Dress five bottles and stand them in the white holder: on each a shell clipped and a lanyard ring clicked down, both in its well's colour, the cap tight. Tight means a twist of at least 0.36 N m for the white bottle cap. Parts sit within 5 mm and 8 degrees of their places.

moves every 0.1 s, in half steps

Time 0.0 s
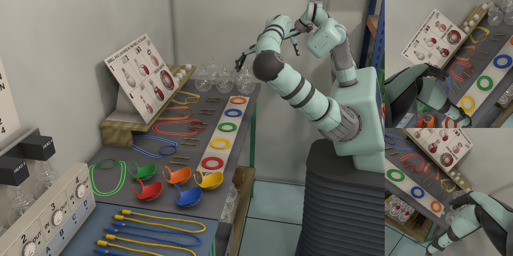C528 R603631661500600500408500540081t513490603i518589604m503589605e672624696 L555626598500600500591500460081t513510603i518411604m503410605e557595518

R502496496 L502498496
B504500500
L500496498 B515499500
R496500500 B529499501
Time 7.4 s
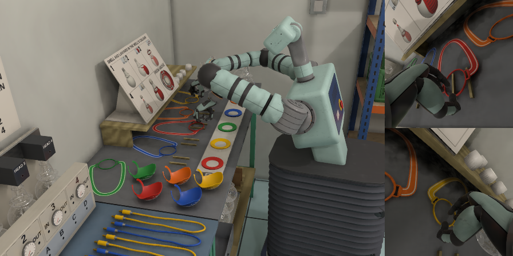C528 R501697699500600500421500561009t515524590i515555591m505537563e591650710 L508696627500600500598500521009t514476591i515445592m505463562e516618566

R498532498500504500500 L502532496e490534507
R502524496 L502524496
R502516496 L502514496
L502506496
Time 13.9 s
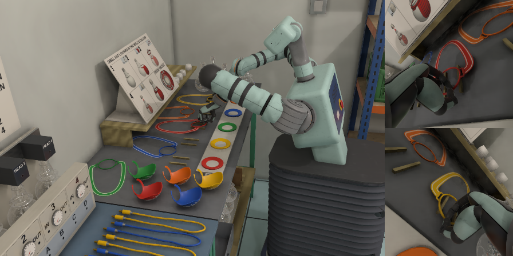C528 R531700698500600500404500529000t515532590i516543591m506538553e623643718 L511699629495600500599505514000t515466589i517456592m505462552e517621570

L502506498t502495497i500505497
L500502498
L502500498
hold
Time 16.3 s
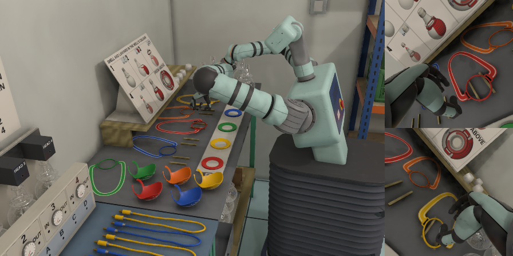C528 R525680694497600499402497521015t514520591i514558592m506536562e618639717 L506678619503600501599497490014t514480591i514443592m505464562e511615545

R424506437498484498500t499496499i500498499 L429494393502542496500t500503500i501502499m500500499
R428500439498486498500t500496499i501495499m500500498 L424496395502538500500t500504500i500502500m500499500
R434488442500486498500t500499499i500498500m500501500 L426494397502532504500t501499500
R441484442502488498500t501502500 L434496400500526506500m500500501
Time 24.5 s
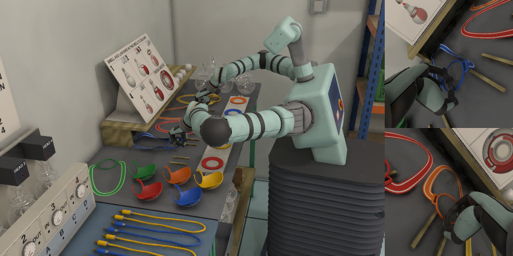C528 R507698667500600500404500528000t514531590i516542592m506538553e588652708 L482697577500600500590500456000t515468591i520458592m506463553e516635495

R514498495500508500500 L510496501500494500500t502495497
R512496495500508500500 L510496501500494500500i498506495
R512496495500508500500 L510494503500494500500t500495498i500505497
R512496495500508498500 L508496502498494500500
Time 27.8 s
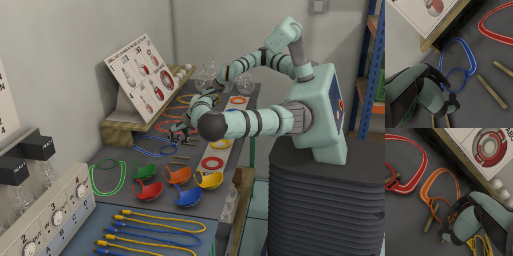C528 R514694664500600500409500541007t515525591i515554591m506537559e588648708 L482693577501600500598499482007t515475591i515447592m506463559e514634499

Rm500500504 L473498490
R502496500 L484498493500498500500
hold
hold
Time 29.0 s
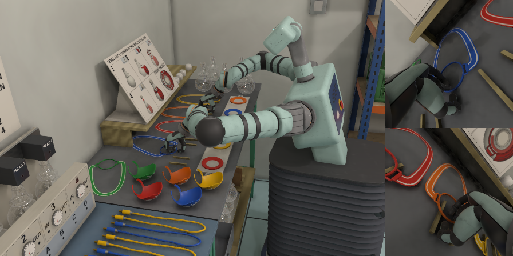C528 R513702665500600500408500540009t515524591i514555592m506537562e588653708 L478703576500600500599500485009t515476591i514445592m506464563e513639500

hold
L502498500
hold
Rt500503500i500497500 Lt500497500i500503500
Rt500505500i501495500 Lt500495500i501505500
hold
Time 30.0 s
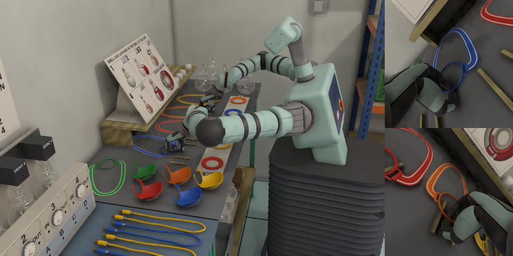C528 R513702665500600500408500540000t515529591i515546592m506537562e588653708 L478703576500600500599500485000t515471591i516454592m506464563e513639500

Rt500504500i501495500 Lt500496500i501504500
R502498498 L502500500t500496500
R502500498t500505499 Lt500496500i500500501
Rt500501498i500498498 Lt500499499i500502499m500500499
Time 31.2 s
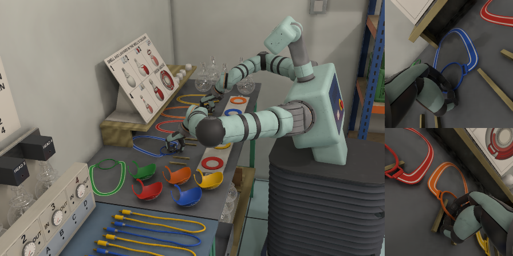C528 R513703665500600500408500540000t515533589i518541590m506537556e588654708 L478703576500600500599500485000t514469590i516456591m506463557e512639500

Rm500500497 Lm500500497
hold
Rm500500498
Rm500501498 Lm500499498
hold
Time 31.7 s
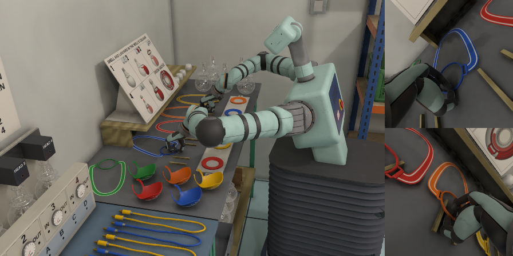C528 R513703665500600500408500540000t515533589i518541590m506537553e588654708 L478703576500600500599500485000t514469590i516456591m506463554e512639500

hold
R502498500
Rt500502499i499499499m500499503
R500498498t500496501i499506501m500500505
R500496500t500493501i498511501m500499509
R502494500t500493501i498511502
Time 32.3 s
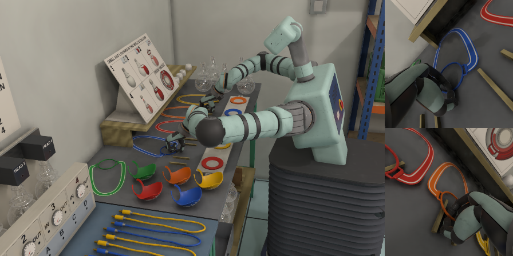C528 R513703665500600500408500540000t515531590i516545590m506537557e588654708 L478703576500600500599500485000t514469590i516457591m506462553e512639500

R502492500t500494501i498510501
R502492500i499504500
R502492500t500499500
hold
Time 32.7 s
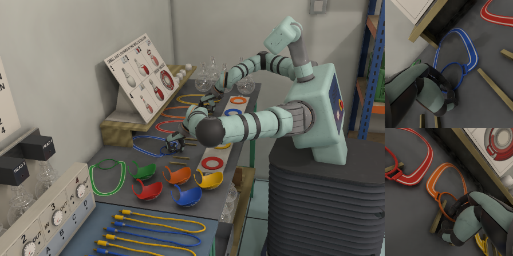C528 R513702665500600500408500540007t514525591i515554591m506537562e588653708 L478703576500600500599500485000t514469590i516457591m506462553e512639500

hold
hold
Rt500505500i500496500
hold
Ri500496500
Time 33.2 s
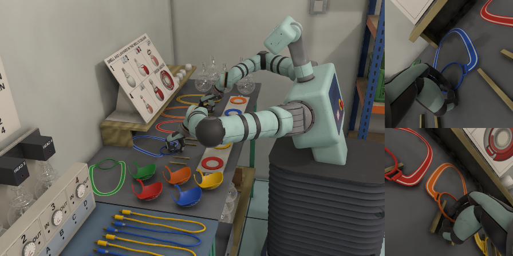C528 R513702665500600500408500540002t514529591i515551591m506537562e588653708 L478703576500600500599500485000t514469590i516457591m506462553e512639500

Ri500495500
Rt500502500
Ri500495500
Rt500503500i500495500
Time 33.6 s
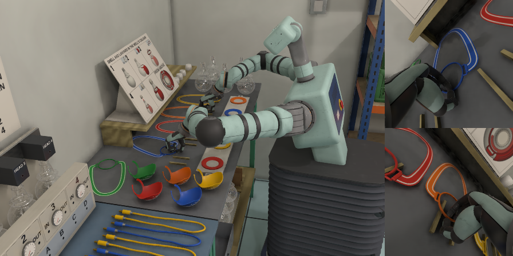C528 R513702665500600500408500540000t514531591i516546592m506537562e588653708 L478703576500600500599500485000t514469590i516457591m506462553e512639500

Rt500504500
Rt500501500i500499500
Rt501501498i501498498
Rt501503497i501496497m500500498
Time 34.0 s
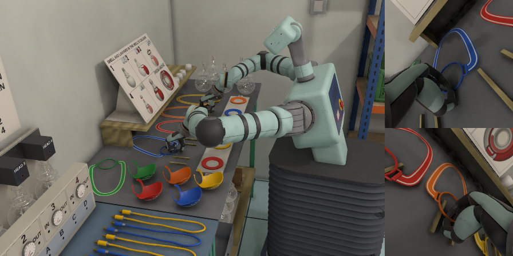C528 R513702665500600500408500540000t515532590i516545592m506537562e588653708 L478703576500600500599500485000t514469590i516457591m506462553e512639500

Rt501505496i501494496m500500497
hold
Ri501495498m500500497
Rt501504499
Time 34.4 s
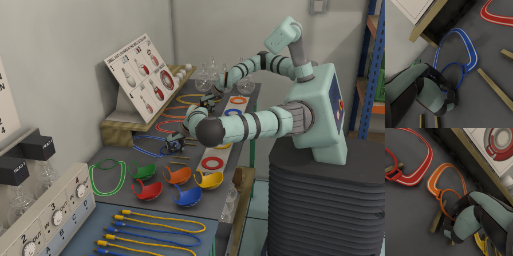C528 R513702665500600500408500540000t515533589i516543591m506537558e588653708 L478703576500600500599500485000t514469590i516457591m506462553e512639500

Rm500500497
Rt501505499
Ri501495497m500500497
hold
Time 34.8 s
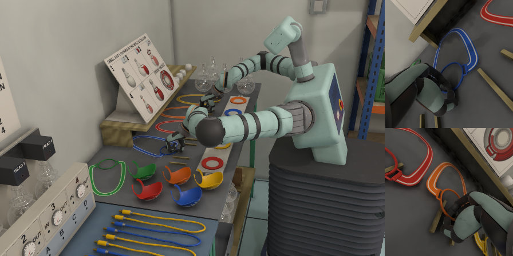C528 R513702665500600500408500540000t515534589i517543591m506537555e588653708 L478703576500600500599500485000t514469590i516457591m506462553e512639500

hold
Rt500505498i500495497m500501498
hold
hold
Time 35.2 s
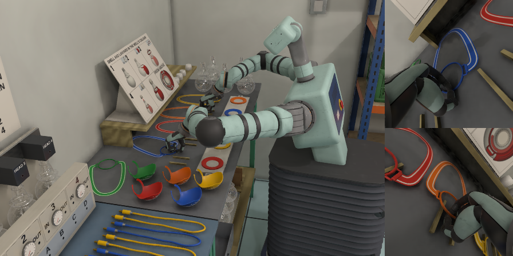C528 R513702665500600500408500540000t514535590i516542591m506538553e588653708 L478703576500600500599500485000t514469590i516457591m506462553e512639500

Lt502494498
R504496498
R508494497
R512492495500502500500
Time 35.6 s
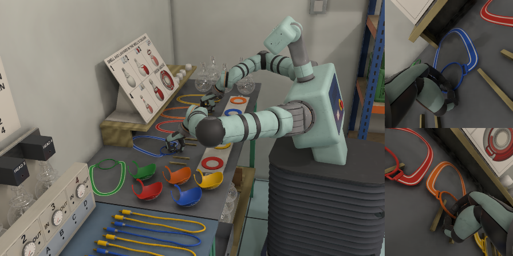C528 R514702664500600500409500540000t514535590i516542591m506538553e588653708 L478703576500600500599500485000t514469590i516456591m506462553e512639500

R518494495500506500500
R520496493500508500500
R521496491500508500500
R521496491500508500500
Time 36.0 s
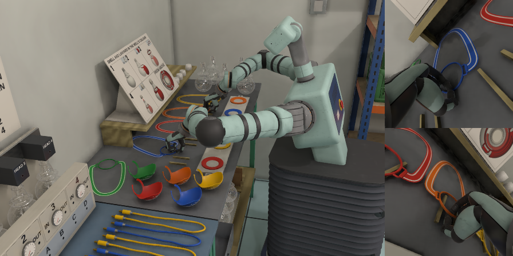C528 R518701663500600500411500546000t514535590i516542591m506538553e589652709 L478703576500600500599500485000t514469590i516456591m506462553e512639500

R520496493500510500500
R516496495
R510498497500502500500
hold
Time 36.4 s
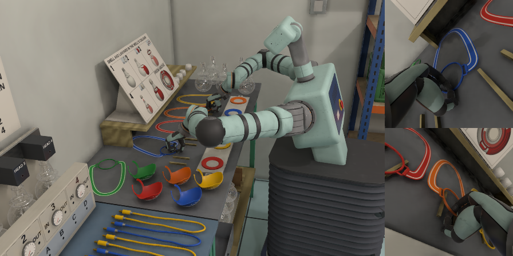C528 R521701662500600500413500549000t514535590i516542591m506538553e589651709 L478703576500600500599500485000t514469590i516456591m506462553e512639500

hold
hold
hold
R506496498
R510494497
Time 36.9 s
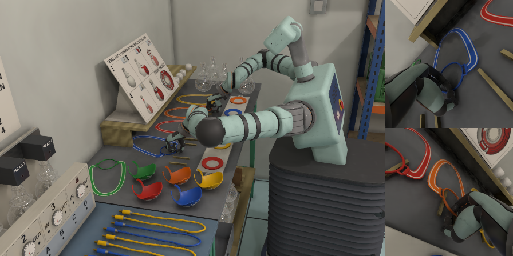C528 R521701662500600500413500549000t514535590i516542591m506538553e589651709 L478703576500600500599500485000t514469590i516456591m506462553e512639500

R512494495
R512496497
R510498497
R510498497
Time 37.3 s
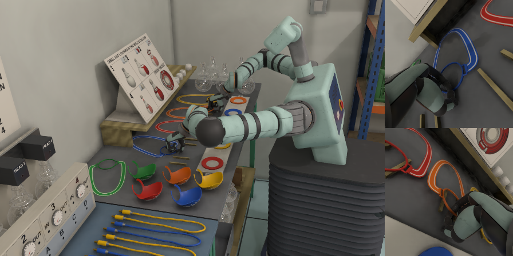C528 R524701661500600500413500549000t514535590i516542591m506538553e590650709 L478703576500600500599500485000t514469590i516456591m506462553e512639500

hold
hold
hold
R504502498
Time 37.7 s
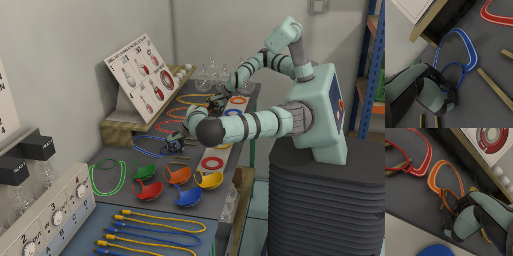C528 R524701661500600500413500549000t514535590i516542591m506538553e590650709 L478703576500600500599500485000t514469590i516456591m506462553e512639500

R504506498
R504504498
R504502498
hold
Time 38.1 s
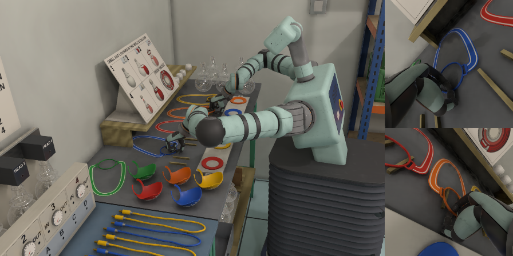C528 R525702661500600500413500549000t514535590i516542591m506538553e590651709 L478703576500600500599500485000t514469590i516456591m506462553e512639500

R502498500
R502498500
hold
hold
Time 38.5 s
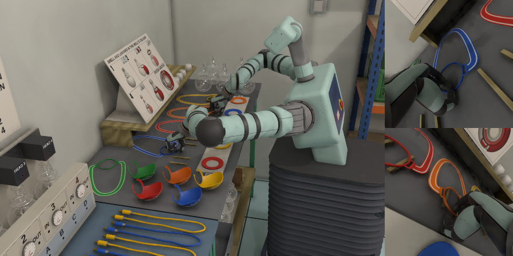C528 R525703661500600500413500549000t514535590i516542591m506538553e590651709 L478703576500600500599500485000t514469590i516456591m506462553e512639500

R500496500t501499500i500502499m500500502
R498496502t499487502i498514501m499499506
R498496502t498479501i497523500m499499505
R498494502t498482500i497521500m500499507
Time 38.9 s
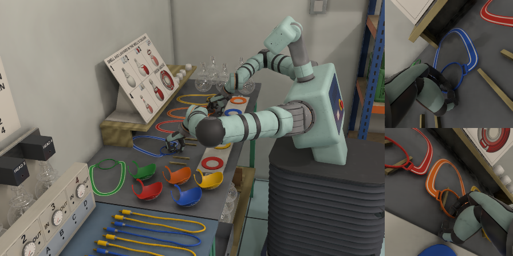C528 R524702661500600500413500549012t513522591i514558592m505537558e590651709 L478703576500600500599500485000t514469590i516456591m506462553e512639500

R498494502t498484500m500500505
R496492502t500489500
R498488502t500490500
R498482502t500496500
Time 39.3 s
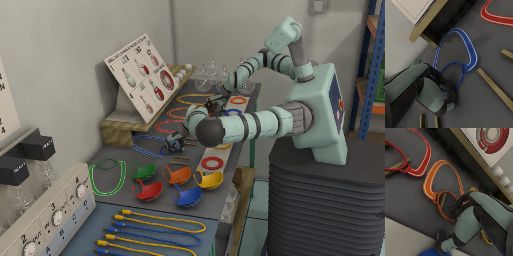C528 R523700662500600500413500549030t513509591i513567591m505537562e590650709 L478703576500600500599500485000t514469590i516456591m506462553e512639500

R498474502t500501500
R500466500t500503499
R500456500t500503500
R502452500
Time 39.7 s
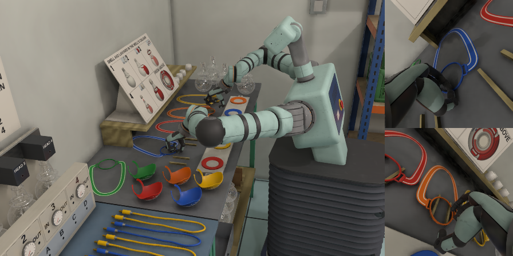C528 R523694662500600500413500549028t513511591i513567591m505537562e590646709 L478703576500600500599500485000t514469590i516456591m506462553e512639500

R502468500t500501500
R502488498
hold
Lt503495498
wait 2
L504500498t503489494i502510493m500500501
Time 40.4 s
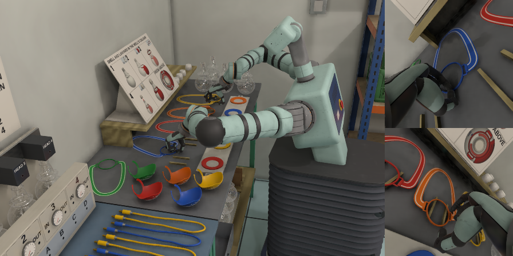C528 R523690662500600500413500549027t513512591i513567591m505537562e590644709 L478703576500600500599500485000t515469590i516456591m506462553e512639500

L510500497t504482489i504516488
R502496500 L514500497t505479486i505519484
L514500497m500500499
L514500495
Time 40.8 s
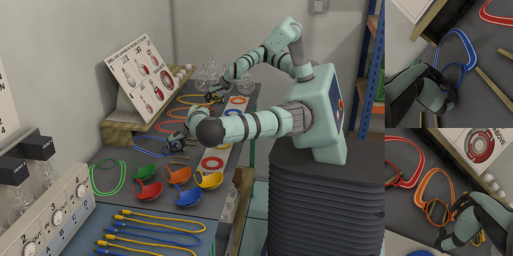C528 R523690662500600500413500549027t513512591i513567591m505537562e590644709 L479703576500600500599500484000t515468590i516456591m506462554e513639500

L514500495
L516500495
L516500495
L516500493
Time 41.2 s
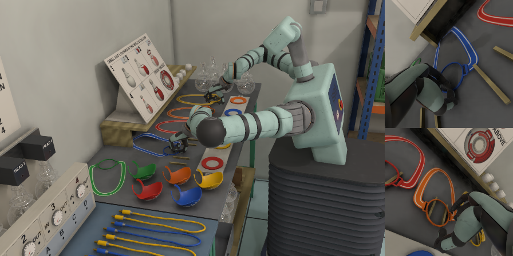C528 R522690662500600500413500549027t513512591i513567591m505537562e590644709 L482703575500600500599500484000t514467591i516456592m506462553e513638499

L518502493
L518502493
L518502493
L500498498500500500500
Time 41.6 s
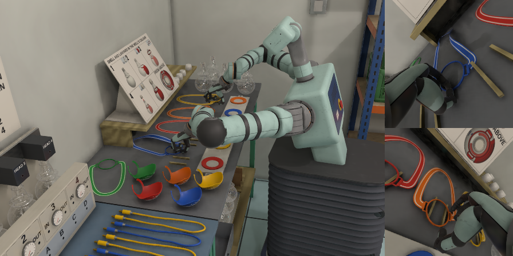C528 R522690662500600500413500549027t513512591i513567591m505537562e590644709 L484703575500600500599500485000t515464589i516456591m506462553e514638498

Lt504486491i504518486
Lt504489494i504516489m500500501
Lt504492495i503514491
Lt503495497i502511493m500500502
Lt503498499i502509495m500500503
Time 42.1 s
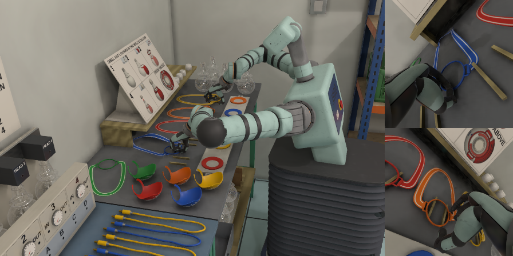C528 R522690662500600500413500549027t513512591i513567591m505537562e590643709 L482703575500600500599500484000t515464589i516456592m506462554e514638498

L504500498t502501500i501506497
L500498498500504500500t501501500m500501503
L496496498500506500500
L496494498500508500500m499501503
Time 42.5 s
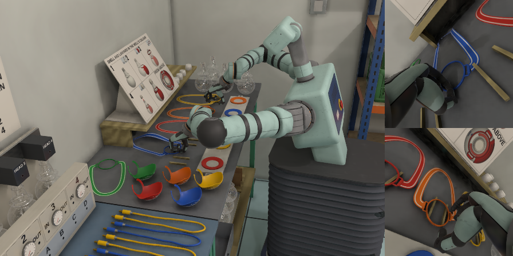C528 R523690662500600500413500549027t513512591i513567591m505537562e590644709 L481703575500600501598500482000t515466590i516457592m506463557e514638498

L496492496498510500500
L496490496496512496500
L498490496495516492500
L500490498495520490500
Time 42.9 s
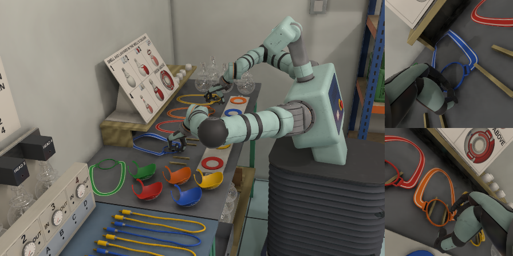C528 R523690662500600500413500549027t513512591i513567591m505537562e590644709 L480701575504600498596496473000t516466590i516457592m505464559e514638497

L502488498495522488500
L502486496493522488500
L502486496493522488500
L504488496493522488500
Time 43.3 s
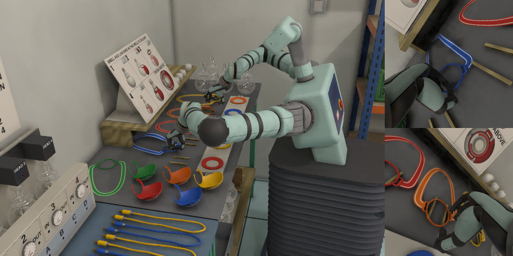C528 R523690662500600500413500549027t513512591i513567591m505537562e590644709 L480699574512599491589485458000t516466590i516457592m505464559e515636497

L504490496495520490500
L504492498498510494500
hold
L504496496i501505496
